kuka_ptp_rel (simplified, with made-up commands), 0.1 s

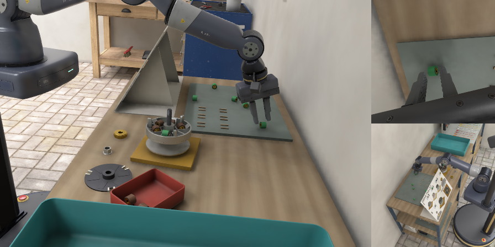R joints -9 85 23 5 55 74, 788 132 44, 28 12 -95, -88 -37 -31, 26. Torso joints 587. Base. Camera 796 -797 445, -22 87 -44, 96 28 7

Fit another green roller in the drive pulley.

PTP_REL {A1 0.01, A2 0.76, A3 -0.89, A4 0.21, A5 0.06, A6 -0.06}
